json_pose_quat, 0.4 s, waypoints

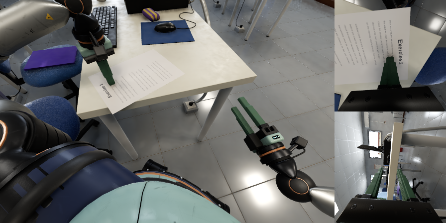R 433 -38 740, 70 71 1, 0 1 -100, 40. L 310 378 755, 0 2 -100, -93 38 1, 0. Camera 102 35 1084, 49 27 -83, 49 -87 0
{"right": {"position": [0.433, -0.038, 0.740], "rotation": [0.657, -0.651, 0.270, -0.267], "gripper": 0.040}, "left": {"position": [0.310, 0.378, 0.755], "rotation": [0.005, -0.557, 0.830, 0.007], "gripper": 0.000}}

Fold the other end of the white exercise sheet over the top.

{"left": {"position": [0.310, 0.377, 0.752]}}
